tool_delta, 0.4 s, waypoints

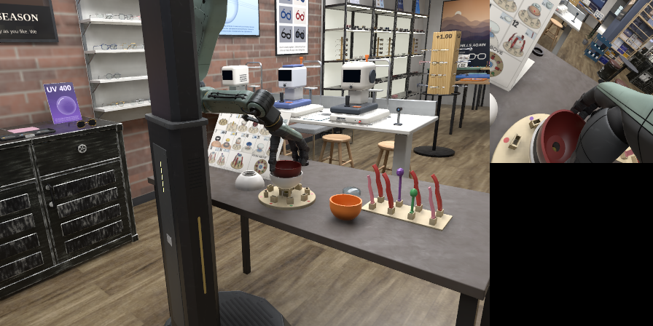R 130 380 1235, 0 100 0, 79 0 61, 102, tips 20 -4 149, 27 116 150, 5 117 150, -16 112 145. Base. Camera 1314, -1 29 96, 100 4 0

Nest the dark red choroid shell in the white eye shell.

R497500510500500500485t500517502i500491502m500493500r500499500 B500500501
